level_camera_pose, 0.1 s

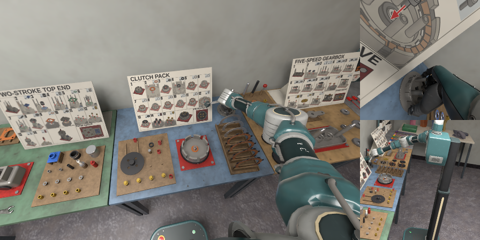R 281 704 618, 37 93 -1, 1 0 100, 58, tips 15 -3 125, 15 97 125, 6 44 74, -10 40 66, -21 39 59. Base. Head -11 53. Camera 1525, 0 80 60, 100 0 0
R570676405537593499501500600058t500500500i500500500m500500500r500500500l500500500 B500500500 E500500

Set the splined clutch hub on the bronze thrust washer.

R570676405537593500501500600054t500506500i500503500r500500499l501499499
